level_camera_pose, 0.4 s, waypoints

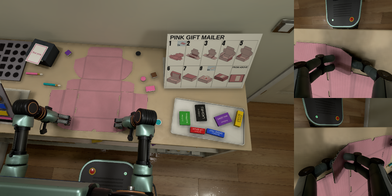R -122 988 215, -50 86 5, -86 -50 6, 5, tips 0 -14 130, 12 9 131, -12 9 131. L -421 994 237, 26 97 -2, -96 26 8, 34, tips 0 26 130, 12 -25 131, -12 -25 131. Base. Camera 1004, 0 94 34, 100 0 0
R470747304450586505414450506005t500500500i500500500m500500500 L395749309526597498404526508034t500500500i500500500m500500500 B500500500

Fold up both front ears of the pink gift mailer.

R470747304450587504414450506000t500508495i500494496m500493496
